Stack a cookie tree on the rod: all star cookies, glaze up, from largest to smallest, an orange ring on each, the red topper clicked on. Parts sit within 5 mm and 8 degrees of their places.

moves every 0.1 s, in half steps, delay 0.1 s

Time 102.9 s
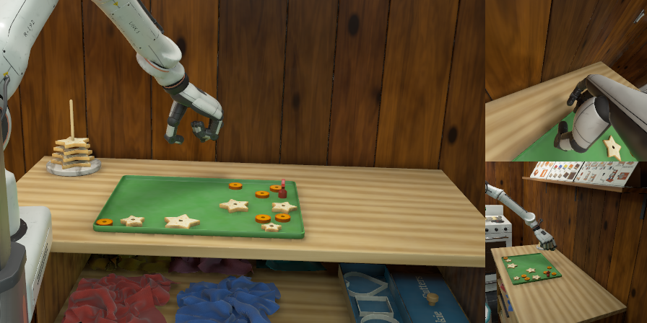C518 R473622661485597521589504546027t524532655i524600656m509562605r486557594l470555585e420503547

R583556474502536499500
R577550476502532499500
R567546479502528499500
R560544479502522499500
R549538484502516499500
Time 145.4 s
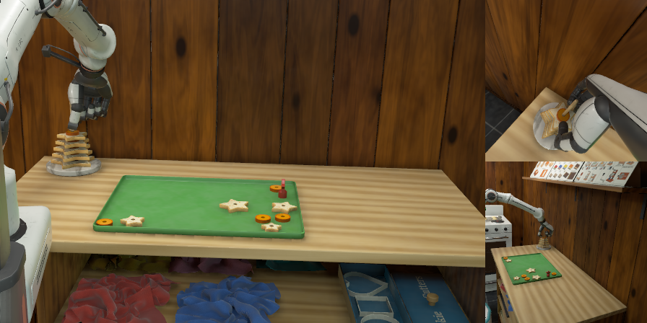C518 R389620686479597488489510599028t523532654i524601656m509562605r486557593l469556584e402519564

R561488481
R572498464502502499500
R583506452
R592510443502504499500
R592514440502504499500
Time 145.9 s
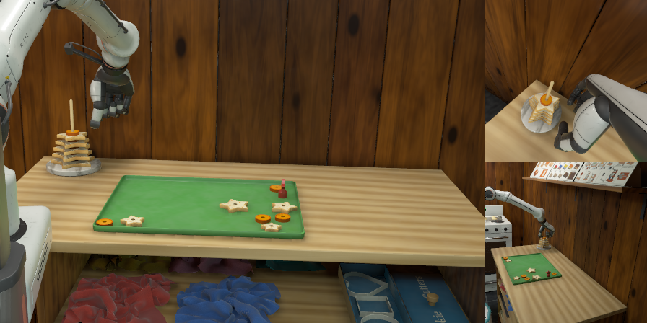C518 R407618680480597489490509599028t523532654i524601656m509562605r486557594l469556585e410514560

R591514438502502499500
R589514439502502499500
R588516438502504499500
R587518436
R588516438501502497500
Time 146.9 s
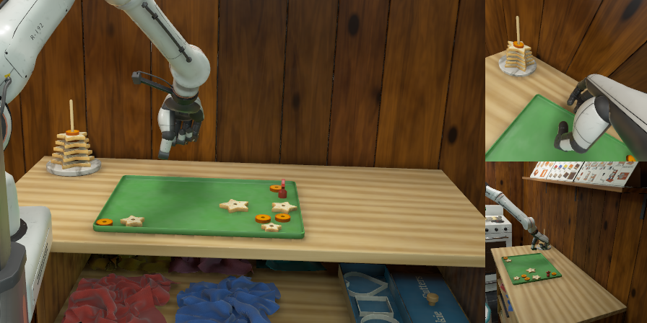C518 R456627648481598496497504600028t523532654i524601656m509562605r486557594l469556585e430505544

R587520436501504497500
R589520435502504499500
R587520436502504499500
R583520441501502497500
R576522445501502497500
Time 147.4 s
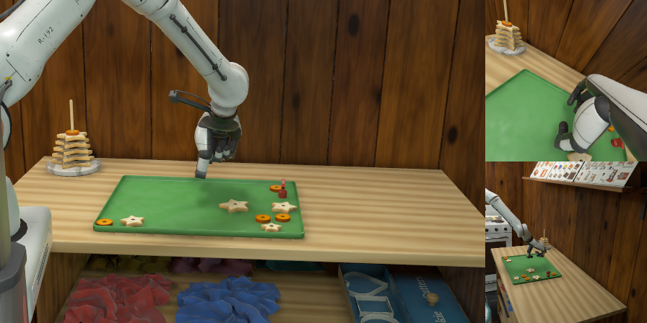C518 R480633631482598499500501600028t523532654i524601656m509562605r486557594l469556585e441507537

R568520450
R561520455501502497500
R557522459501502497500
R545522467
R530520476500502500500
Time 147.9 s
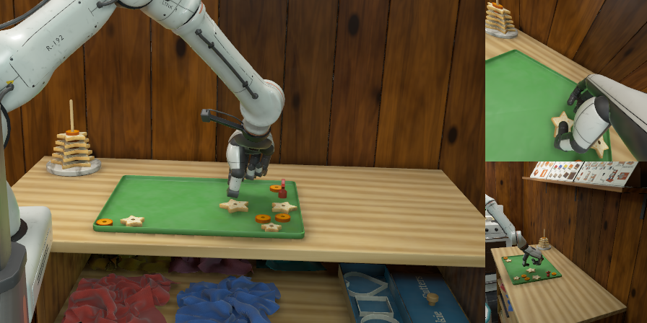C518 R499639618483599500502500600028t523532654i524601656m509562605r486557594l469556585e451512533

R516512488
hold
R499500498
hold
hold
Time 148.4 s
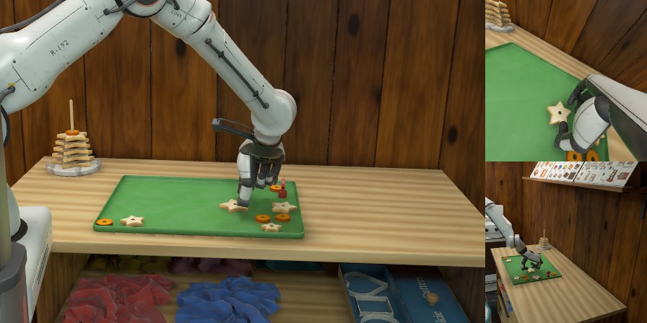C518 R504642615483599500502500600028t523532654i524601656m509562605r486557594l469556585e454515532

hold
hold
hold
R497498499
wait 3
R497510502t499499502i499501502
R495522503
R495526503t500499502
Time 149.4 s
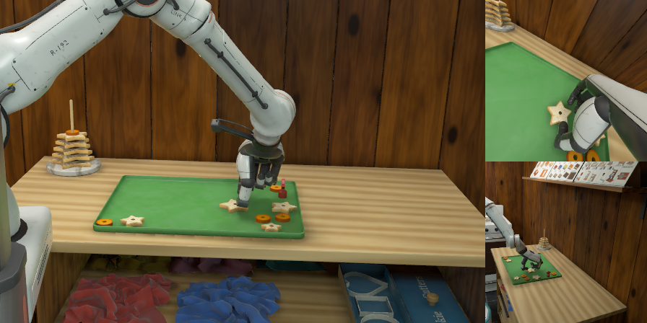C518 R503643616483599500502500600029t523532655i523602657m509562605r486557594l469556585e454515533

R496520500
R497510499
hold
hold
Rt501505499i501495499
Ri501490499
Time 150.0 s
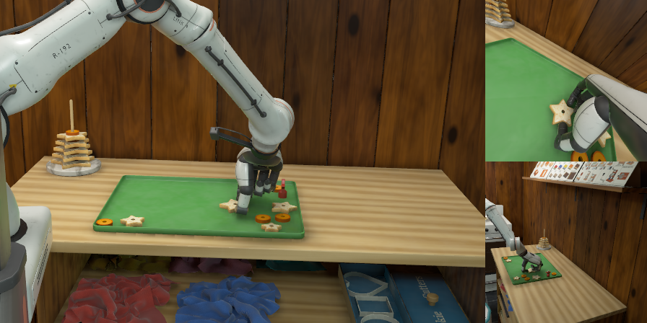C518 R503647616483599500502500600030t523531656i523602658m509562605r486557594l469556585e455517534

Ri501491499
Rt499498500i500499499
Rt500502500i501498498m500500499r500500498l501500499
Rt500505499i501495497m500499495r500500496l501501496
Rt500507499i501493497r500500496
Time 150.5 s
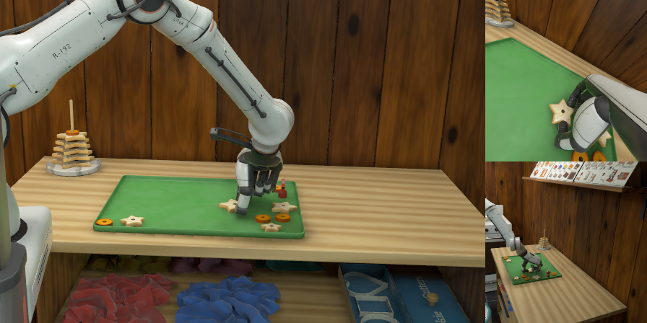C518 R503648616483599500502500600025t523533655i524596657m509562605r486557594l470556585e455518534

R499502498i501494498m500500495r500500496l501501496
R499498498t501508497i501492498m500500496r500500496l501501497
R499492498m500500496r500500496l500501497
R499482498t501507498i501493499m500500496r500501496l500500497
R499468498t500504499i500496499m500500496r500501496l500500497
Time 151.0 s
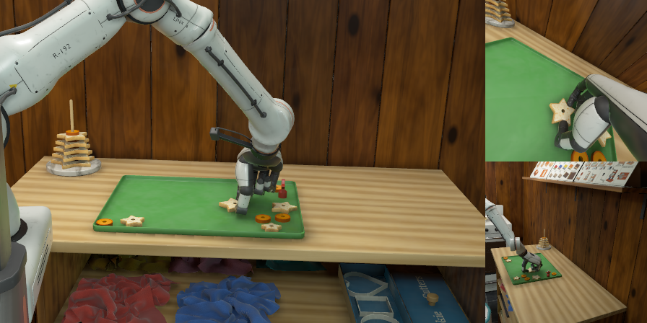C518 R503647616483599500502500600023t524534655i524595656m509562597r486557587l470558578e455517534

R494462501t500503499m500500496r500501496l500501497
R486462504m500501497r499501497
R471462514500498500500m500501499r499502498
R453458527t501505499m500501500
R434456541499496498500t501506499i501496499m500501500r500502499l500500499
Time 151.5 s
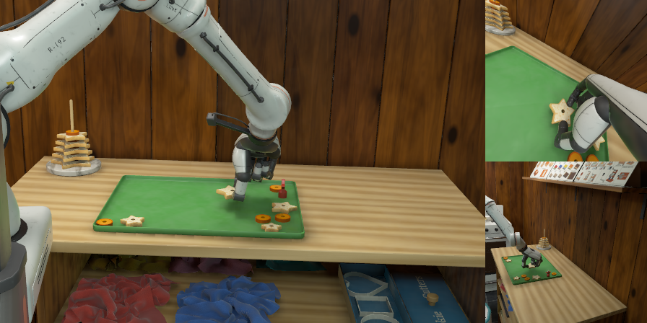C518 R500638618484599501502500600024t523533655i524595656m509563591r486559582l469559575e451512532

R419454548499496498500t501506498i501495498m500501498r500501499
R414454551499496498500t500507498i501494498r500501498l500500498
R413454552500496500500t500508498i501493498
R411456554500496500500m500500499
R411456554500496500500
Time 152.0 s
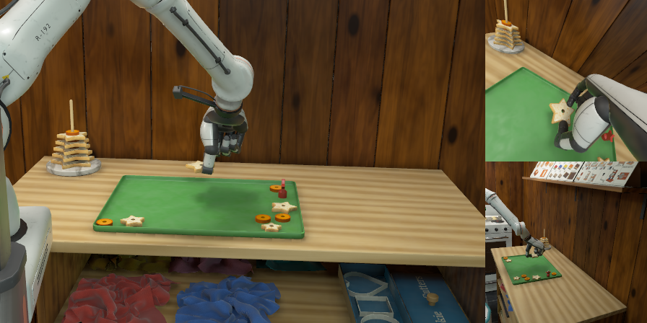C518 R480627631485599499499500600024t524534655i524595656m509564590r486560580l469559573e438503535

R408456553500496500500
R413458552502496499500
R411456554502496499500
R411458554
R409458555500496500500
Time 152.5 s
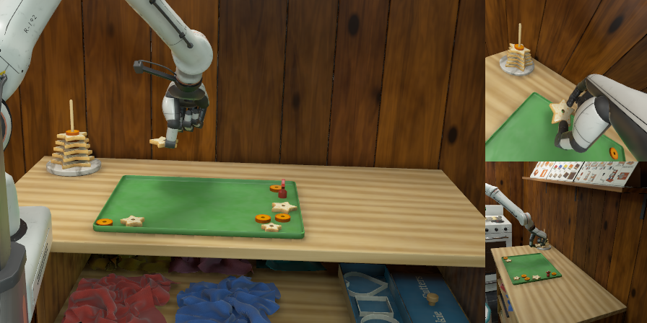C518 R456616645486599498496501600024t523534655i524595657m509564589r486561580l469559572e426498537

R411460554
R411462554502496499500
R411462554
R411464554502498499500
R409464555502496499500
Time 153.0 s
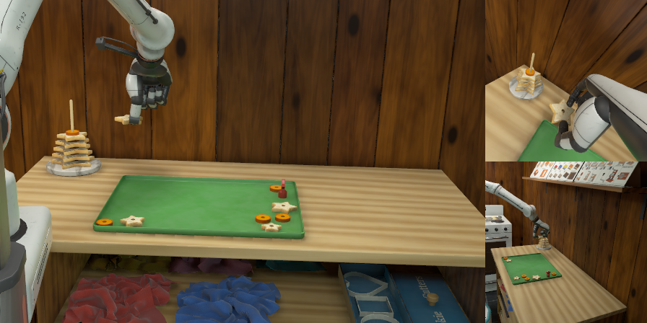C518 R432606661487599498493501600024t523534655i524595657m509564589r486561580l469559572e415497541

R409466555
R409470555
R409474555502498499500
R407478556502496499500
R418484549
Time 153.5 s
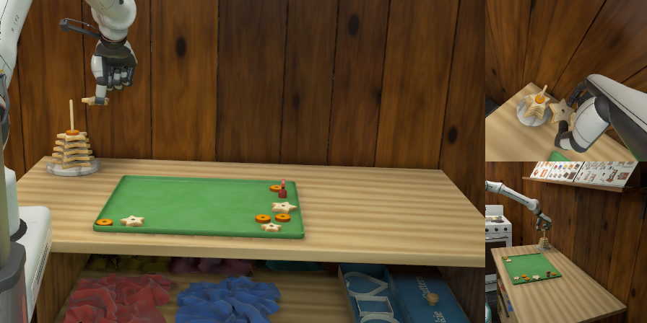C518 R407598676488599497490502600024t523534655i524595657m509564589r486561580l469559572e406501548

R431494541
R448500530
R467502518
R482500509t502508498
hold
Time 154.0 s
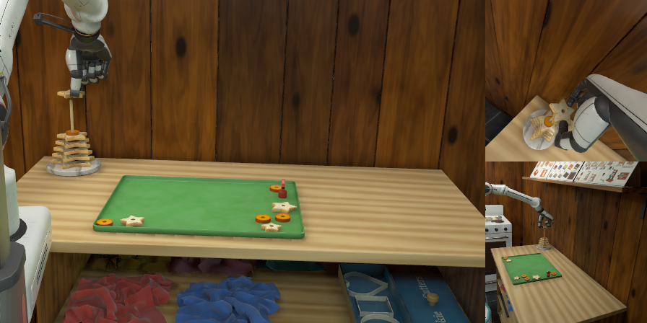C518 R390597686489599497489502599024t523534655i524595657m509564589r486561580l469559572e400507555

hold
hold
hold
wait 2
R503498498
hold
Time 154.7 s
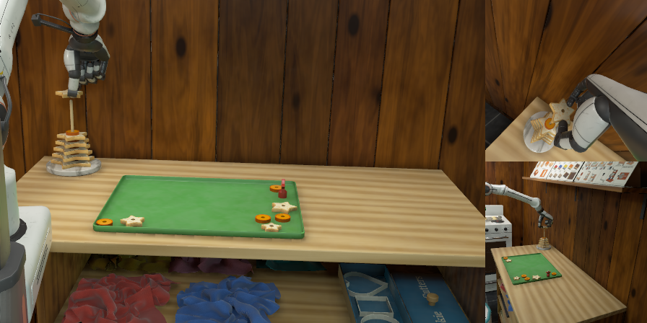C518 R390597687488599498489501599024t525534655i524595657m509564589r486561580l469559572e400507555

hold
hold
R501500497
R502504496
R502508496
R502510496
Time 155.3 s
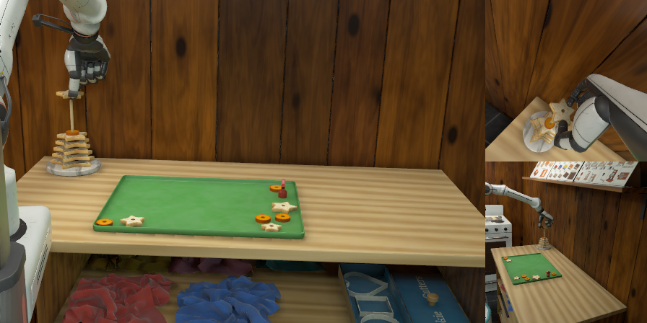C518 R390598687489599498489501599024t525534655i524595657m509564589r486561580l469559572e400507555

R501514497
R501518497
R499528498
R499540498500500500500
R501554497
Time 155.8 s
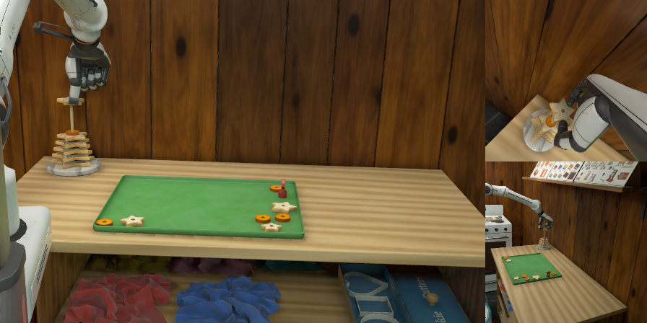C518 R390603687489599498489501599024t525534655i524595657m509564589r486561580l469559572e400508556

R501564497
R501560497
R501548497
R501532497
R501520497
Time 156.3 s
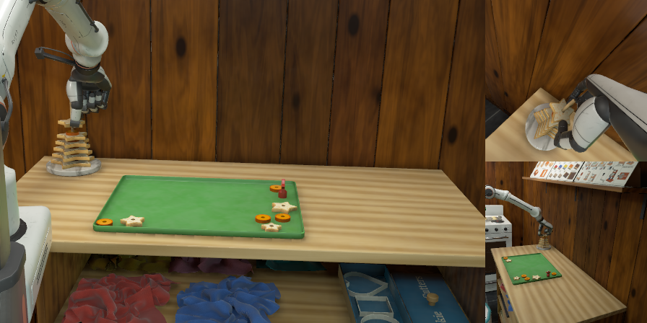C518 R390618686488599497489502599024t525534655i524595657m509564589r486561580l469559572e400513560

Rt500508497
hold
hold
hold
hold
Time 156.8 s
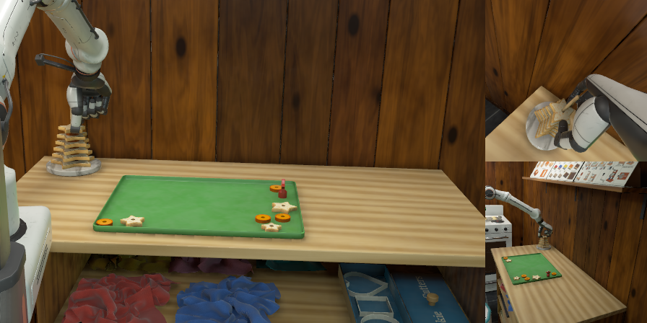C518 R390621686489599497489501599024t524535655i524595657m509564589r486561580l469559572e400514561

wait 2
Rt500504499i501496499
R499496498t500501500i500499500
Rt500499500i500501500
Rt500498500i500502500
Rt500498500
Rt500497500i500502499
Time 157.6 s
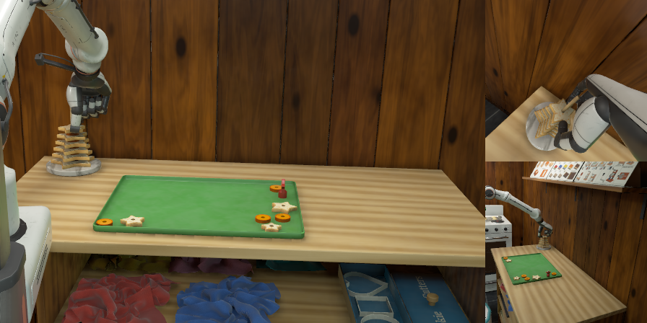C518 R390621686489599497489501599026t524533655i524597657m509564589r486561580l469559572e400514561

Ri499504499m500500502r500499501l500499501
Rt499499500m500499508r500500505l500500504
Rt499501500m500497510r500498505l501498505
Rm500498510r500498510l501498508
R503492498m499500508l501498506
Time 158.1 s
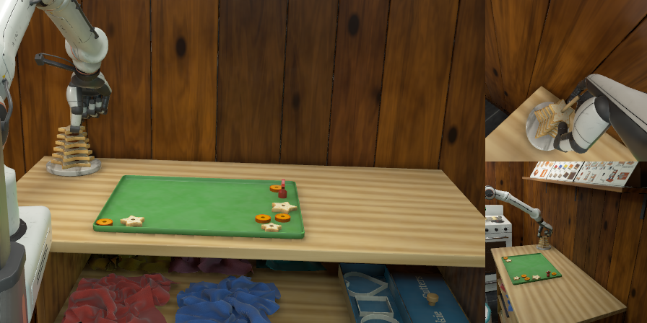C518 R390621686489599497489501599030t524531655i523601656m509562597r486560584l469558576e400514561

R508482497r500499506l500501504
R521472499m500501503r500500503l501500502
R536470501r500500502l501500502
R552478493500502500500m500500501
R562490478498508501500r500500501l500499501
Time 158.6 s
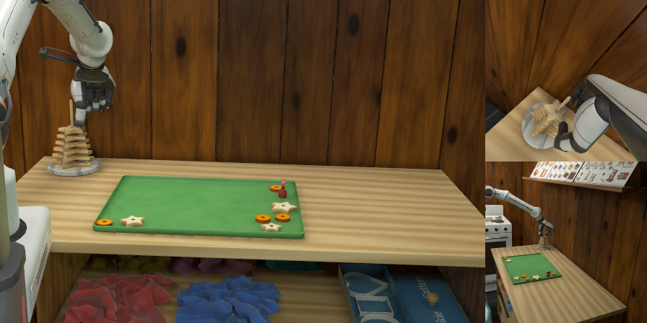C518 R394616687489599498489501599029t523532655i523602656m509562605r486557593l470556583e402513560

R573500459499512503500l500499501
R584506445499516503500
R592510435499520503500
R590512432498520501500
R592516428498520501500
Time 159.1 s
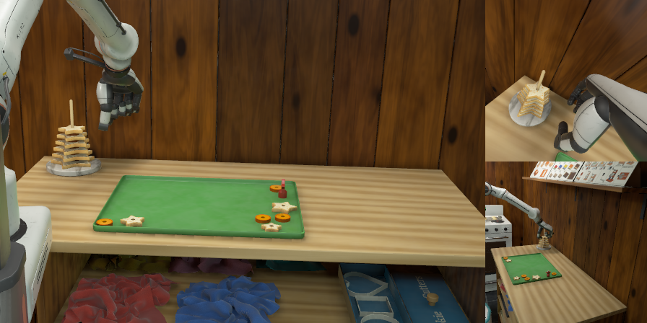C518 R415617676486599499502501600029t523532655i523602656m509562605r486557594l470555585e409505552

R589516430498520501500
R590516429498520501500
R590516429498520501500
R589516428497522502500
R587518429497522502500
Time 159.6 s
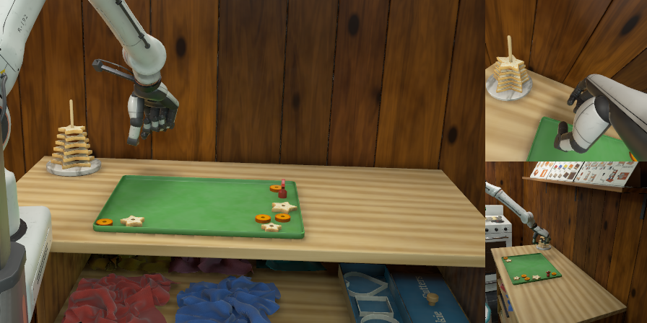C518 R440621657484599502521501598029t523532655i523602656m509562605r486557594l470555585e417498543

R589518428499520503500
R589518428499520503500
R589518428498522501500
R586518427500522500500
R585518428500520500500
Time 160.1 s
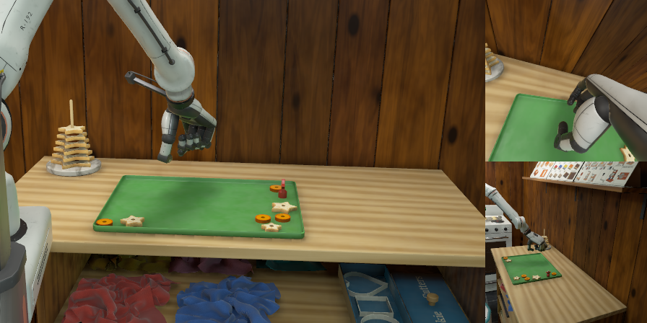C518 R464626639482598505541503591029t523532655i523602656m509562605r486557594l470555585e425496535

R588520426498520501500
R589520428498520501500
R586522430501520502500
R584522431500520500500
R581522433498520501500
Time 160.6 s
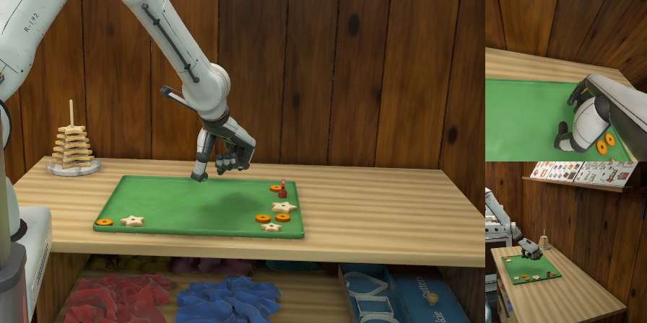C518 R488631620481598510557503582029t523532655i523602656m509562605r486557594l470555585e434496529

R577520438500518500500
R565518445500514500500
R559518451500514500500
R556522453500512500500
R547524461499508498500
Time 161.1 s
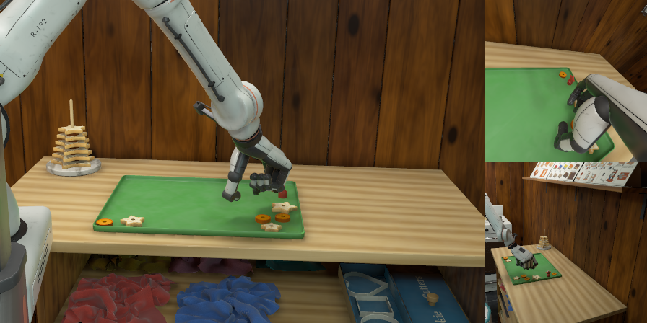C518 R508637604481597513569504572029t523532655i523602656m509562605r486557594l470555585e443500524

R532520475499504498500
R516512488
hold
hold
hold
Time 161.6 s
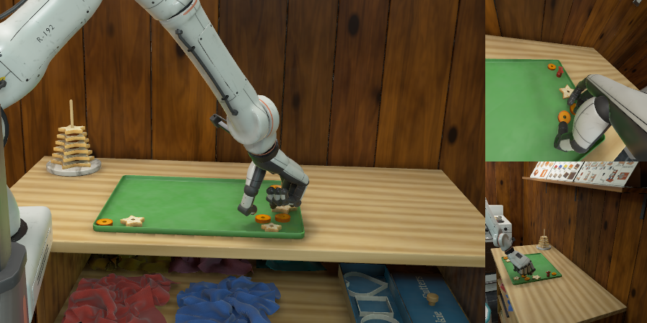C518 R516642598481597514572504569029t523532655i523602656m509562605r486557594l470555585e448503523

hold
hold
R497500499
hold
hold
hold
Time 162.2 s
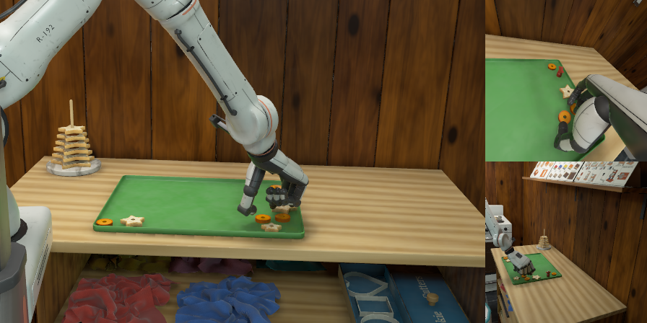C518 R516642598482597513572504569029t523532655i523602656m509562605r486557594l470555585e448503523

R499494498501498502500
R499492494500494504500
R500486488501486509500
R500482486501480513500
R502478485501474516500
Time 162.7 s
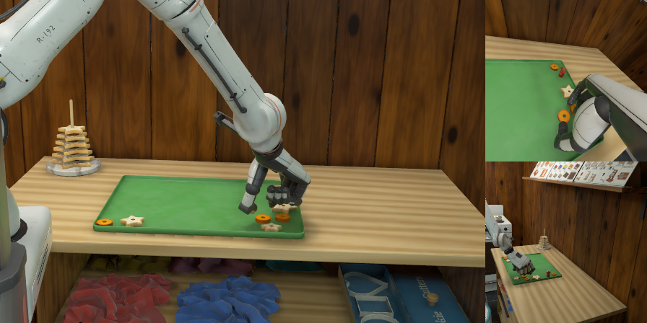C518 R516640597476596512566507574029t523532655i523602656m509562605r486557594l470555585e449503522

R503474482500470519500
R503474482498470520500
R504474483497470521500
R503472486497470521500
R503472486495470522500
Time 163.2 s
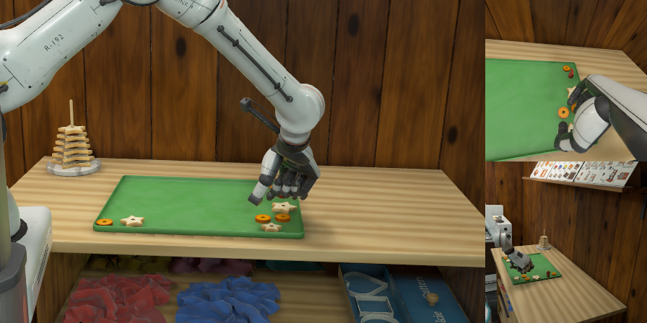C518 R516634592458591502542517589029t523532655i523602656m509562605r486557594l470555585e457509520

R503476489495472518500
R502480492493476516500
R500484496496484512500
R501490497496490509500
R499494498
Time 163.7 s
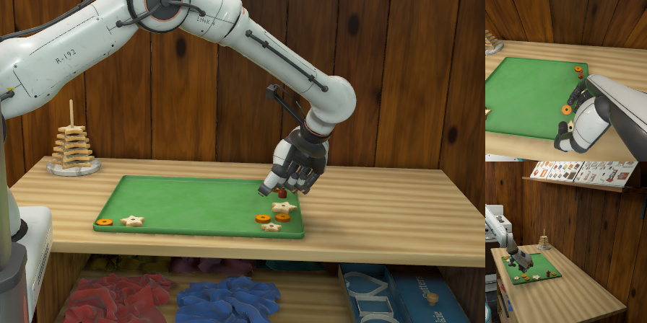C518 R516628589448584489520525595029t523532655i523602656m509562605r486557594l470555585e464519522

hold
hold
hold
R498504497t499498505i499503506
R496512493t496493514i498508516
R496518490t498489519i498512520
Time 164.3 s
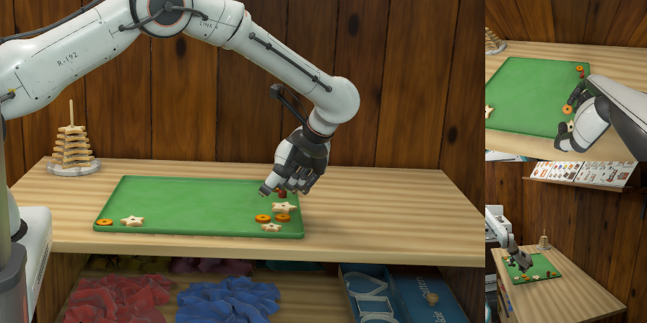C518 R516629589446584487518526595032t523530658i522604661m509562605r486557594l470555585e465522523

R496518490t501489514i500510513
R496520490i500506505
R495520492t501497502
R496520493t500499500
R496518498t500498501
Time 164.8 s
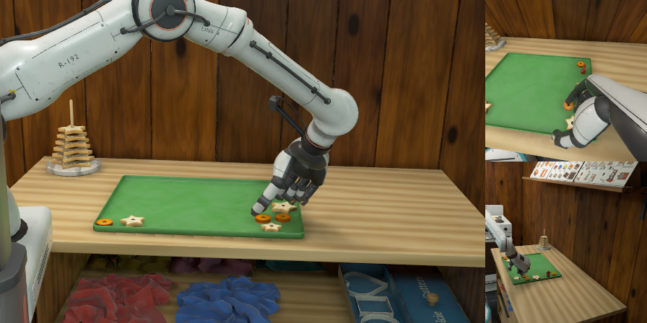C518 R515634587446583487518526595051t522518676i521617678m509562605r486557594l470555585e466523522

R491512501t499498500
R483506503
R474500504t499500500
R472498504
R480488503
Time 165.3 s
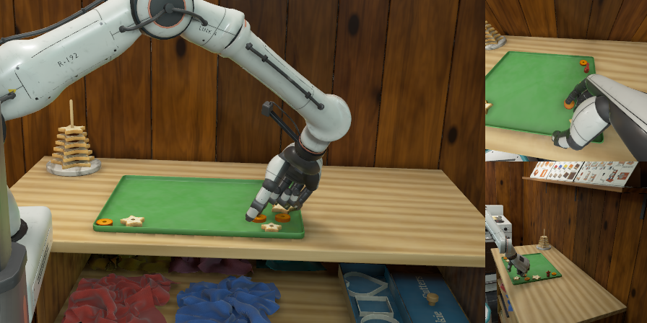C518 R511637587446584488518526595052t522516676i521617678m509562605r486557594l470555585e465522523

R491476501i501500500
R497468499
R497468499
R498480501
hold
